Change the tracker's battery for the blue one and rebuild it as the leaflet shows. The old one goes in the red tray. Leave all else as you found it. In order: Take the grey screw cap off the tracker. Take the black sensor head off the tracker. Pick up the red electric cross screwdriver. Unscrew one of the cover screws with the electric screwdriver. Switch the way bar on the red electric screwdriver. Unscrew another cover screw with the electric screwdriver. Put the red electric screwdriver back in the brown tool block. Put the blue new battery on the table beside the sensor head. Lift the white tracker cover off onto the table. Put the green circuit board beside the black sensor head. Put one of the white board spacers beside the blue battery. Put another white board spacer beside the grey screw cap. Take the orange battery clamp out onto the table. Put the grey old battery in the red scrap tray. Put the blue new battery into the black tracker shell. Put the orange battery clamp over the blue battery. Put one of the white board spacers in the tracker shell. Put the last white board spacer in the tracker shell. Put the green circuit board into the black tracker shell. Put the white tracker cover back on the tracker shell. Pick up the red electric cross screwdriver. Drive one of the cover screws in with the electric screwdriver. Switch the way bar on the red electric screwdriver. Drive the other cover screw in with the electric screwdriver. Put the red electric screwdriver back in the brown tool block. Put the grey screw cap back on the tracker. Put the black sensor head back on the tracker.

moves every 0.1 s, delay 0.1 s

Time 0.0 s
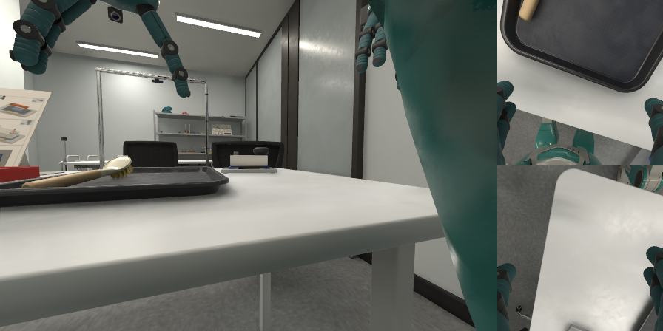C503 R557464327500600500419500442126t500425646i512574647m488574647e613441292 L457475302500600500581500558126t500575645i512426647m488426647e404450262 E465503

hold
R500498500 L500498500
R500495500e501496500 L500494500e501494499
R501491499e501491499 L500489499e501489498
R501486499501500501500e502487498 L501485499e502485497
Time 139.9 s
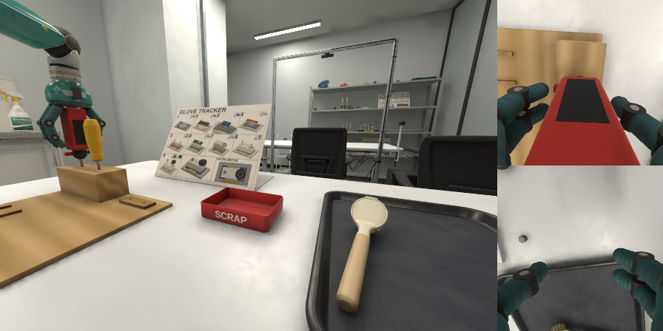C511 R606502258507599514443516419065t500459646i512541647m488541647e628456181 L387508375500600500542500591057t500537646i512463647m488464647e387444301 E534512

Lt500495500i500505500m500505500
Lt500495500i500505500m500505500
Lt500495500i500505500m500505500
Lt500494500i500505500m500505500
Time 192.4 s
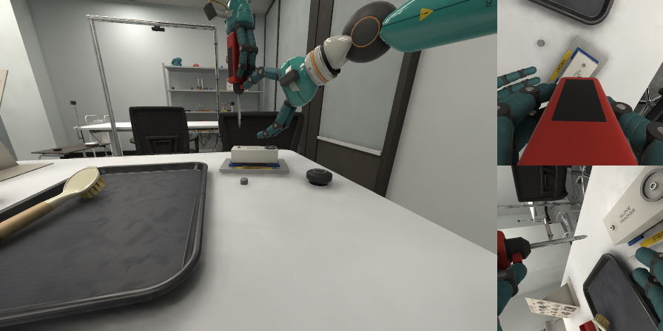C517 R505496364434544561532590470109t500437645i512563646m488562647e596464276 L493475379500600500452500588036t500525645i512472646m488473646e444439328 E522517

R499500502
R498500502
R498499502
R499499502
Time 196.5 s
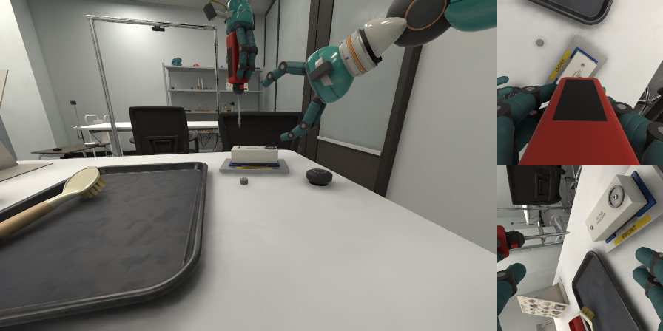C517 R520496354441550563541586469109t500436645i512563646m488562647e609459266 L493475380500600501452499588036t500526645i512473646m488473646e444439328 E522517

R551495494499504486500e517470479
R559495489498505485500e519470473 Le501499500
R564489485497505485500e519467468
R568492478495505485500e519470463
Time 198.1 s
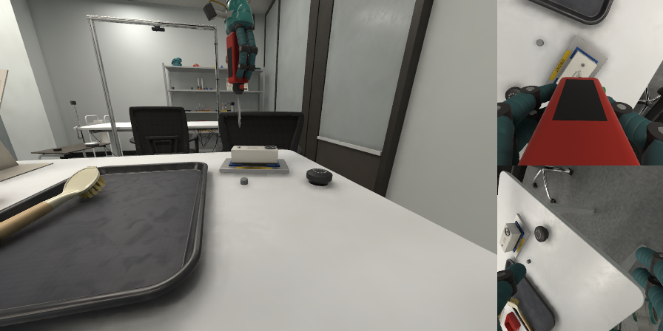C517 R596486294465581548559559444109t500436645i512563646m488562647e631440192 L493475380500600501452499588036t500526645i512473646m488473646e444439328 E522517

R493501474499495508500
R493500481499495507500e500514484
R494500486500496505500
R496500493500498503500
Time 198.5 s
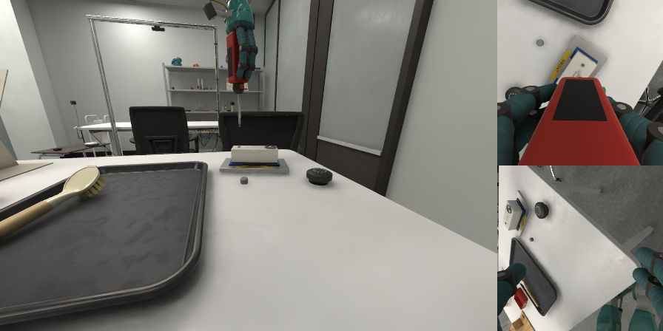C517 R592486284454577544556564448109t500436645i512563646m488562647e630446185 L493475380500600501452499588036t500526645i512473646m488473646e444439328 E522517

R499500497
R500500499
hold
hold
L500500500500502500500
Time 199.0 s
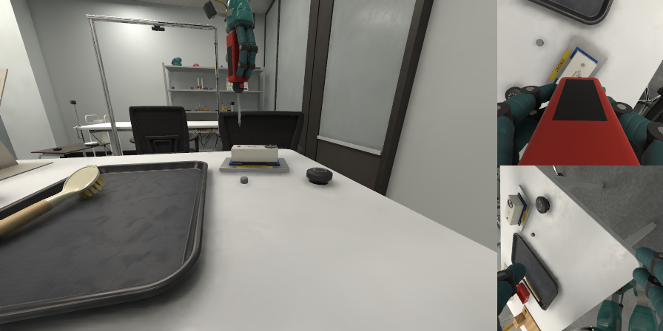C517 R592489281453577544556564448109t500436645i512563646m488562647e630449182 L494478377500600501452499588036t500526645i512473646m488473646e444442326 E522517

L500501500500504500500
L499502500500506500500
L499504501500509500500
L500505502500511500500
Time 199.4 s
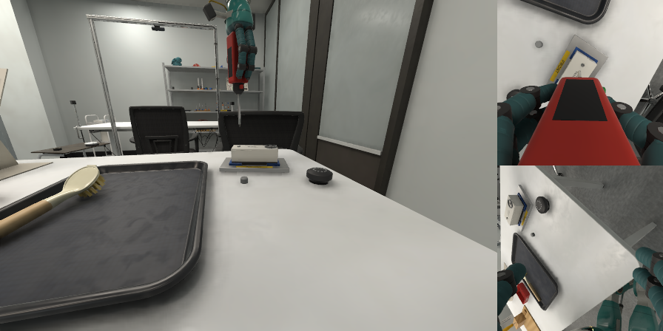C517 R592489281453577544556564448109t500436645i512563646m488562647e630449182 L494479377500600501458499591036t500526645i512473646m488473646e444443326 E522517

L500505502500512500500
L499505502500512500500
L498506502500513500500
L499506502500513500500
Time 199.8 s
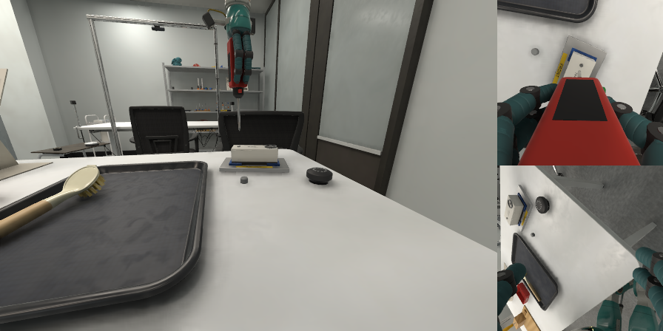C517 R592489281453577544556564448109t500436645i512563646m488562647e630449182 L493481378500600501475499597036t500526645i512473646m488473646e443444327 E522517

L499505502500512500500
L500505502500512500500
L501505502500512501500
L501504501500510501500
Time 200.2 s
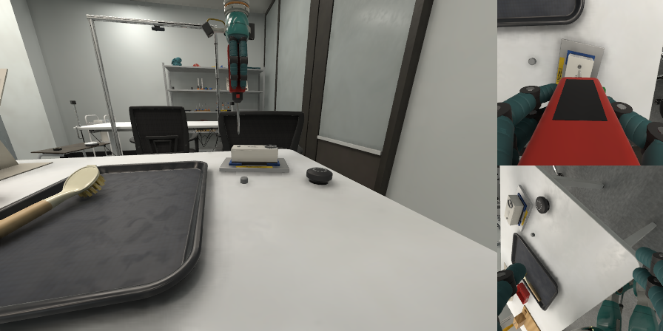C517 R592489281453577544556564448109t500436645i512563646m488562647e630449182 L493484379500600501494499600036t500526645i512473646m488473646e444446327 E522517

L499503501500507500500
L499502501500505500500
L499501500500503500500
hold
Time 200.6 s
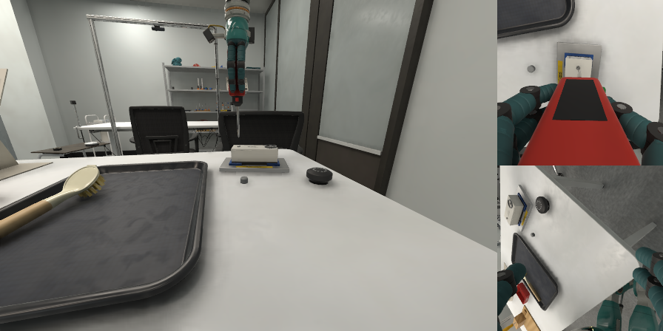C517 R592489281453577544556564448109t500436645i512563646m488562647e630449182 L493486380499600501504499600036t500526645i512473646m488473646e443446327 E522517

hold
hold
L500500500
L501501500
L501504499
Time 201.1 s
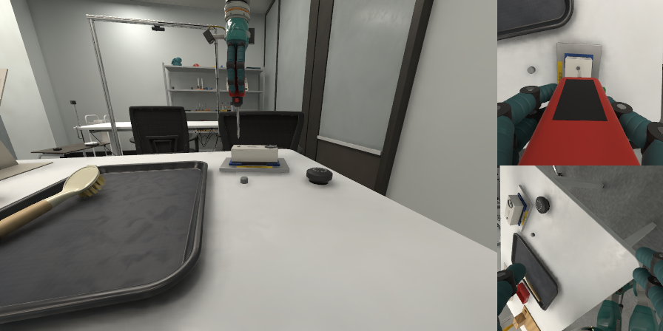C517 R592489281453577544556564448109t500436645i512563646m488562647e630449182 L493486380500600501505499600036t500526645i512473646m488473646e443447327 E522517

L501505498
L500505499
L499505501499501499500
L499503501
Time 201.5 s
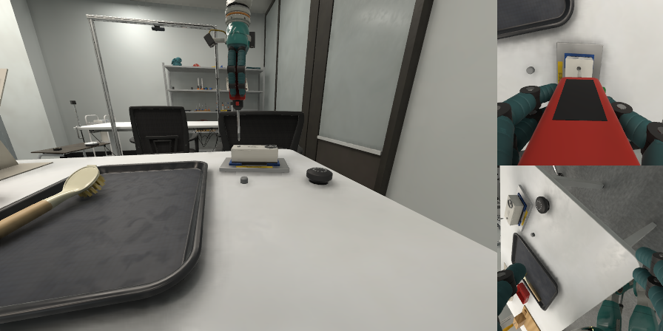C517 R592489281453577544556564448109t500436645i512563646m488562647e630449182 L493489380500600501505499600036t500526645i512473646m488473646e442448327 E522517

L500501499500500500500
hold
hold
hold
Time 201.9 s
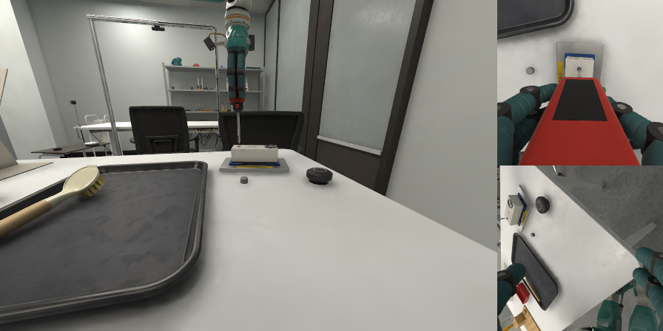C517 R592489281453577544556564448109t500436645i512563646m488562647e630449182 L493490380500600500505500600036t500526645i512473646m488473646e442448327 E522517

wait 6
L500498500
hold
L500498500
hold
hold
hold
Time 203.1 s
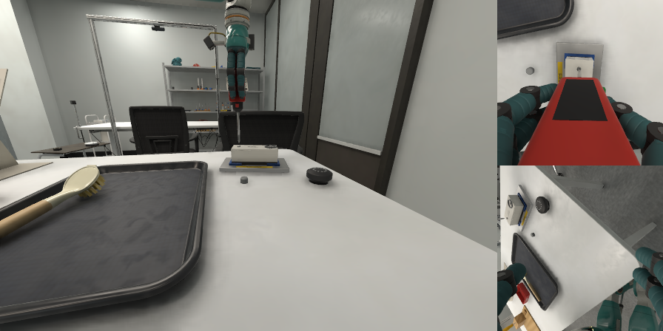C517 R592489281453577544556564448109t500436645i512563646m488562647e630449182 L493490380500600500505500600036t500526645i512473646m488473646e442448327 E522517

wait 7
L500500500
L500501500
hold
L500501499
hold
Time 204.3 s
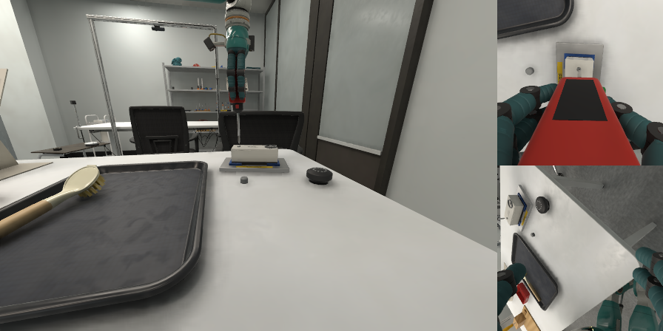C517 R592489281453577544556564448109t500436645i512563646m488562647e630449182 L493490380500600500505500600036t500526645i512473646m488473646e442448328 E522517

L500501500
hold
L500501500
L500501500
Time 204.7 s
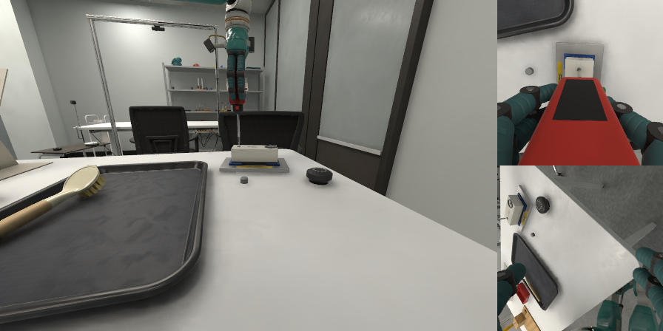C517 R592489281453577544556564448109t500436645i512563646m488562647e630449182 L493491380500600500505500600036t500526645i512473646m488473646e442449328 E522517

L500501500
L500501500
L500501499
L500501499
